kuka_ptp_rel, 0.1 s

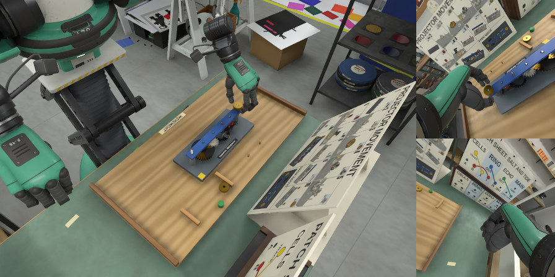R joints 93 66 -66 107 -108 82 -141, 532 -279 264, 0 0 -100, 100 0 0, 0, tips 21 44 80, 17 48 124, 6 44 75, -10 40 66, -22 38 59. L joints 111 64 -115 118 57 -58 65, 511 223 101, 0 0 -100, -100 0 0, 35, tips 15 -22 125, 23 -71 126, 6 -72 125, -10 -40 66, -21 -39 60. Torso joints 275. Base. Camera 875 -282 724, -43 44 -79, 71 70 1

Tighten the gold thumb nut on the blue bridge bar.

R: PTP_REL {A1 0.01, A2 -0.09, A3 -0.02, A4 -0.07, A5 -0.03, A6 0.02, A7 0.00}
L: PTP_REL {A1 -1.28, A2 -4.25, A3 1.47, A4 -1.84, A5 0.69, A6 -8.63, A7 11.21}
L: GRIP(34.9)
